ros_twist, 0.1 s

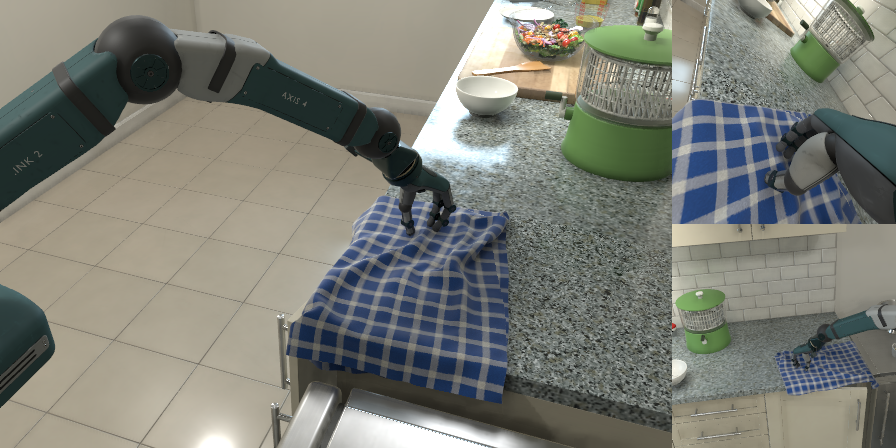R 601 -485 926, 1 0 -100, 73 -69 0, 31, tips 15 24 124, 21 70 125, 4 70 126. Camera -310 -640 1523, 79 27 -55, 33 -94 1

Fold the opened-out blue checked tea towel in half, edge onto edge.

twist: {linear: {x: 0.000, y: 0.000, z: 0.000}, angular: {x: 0.00, y: 0.00, z: 0.00}}
gripper: {position: 0.031}
thumb: {thumb_x: 0.000, thumb_y: 0.000, thumb_z: 0.000}
index: {index_x: 0.000, index_y: 0.000, index_z: 0.000}
middle: {middle_x: 0.000, middle_y: 0.000, middle_z: 0.000}
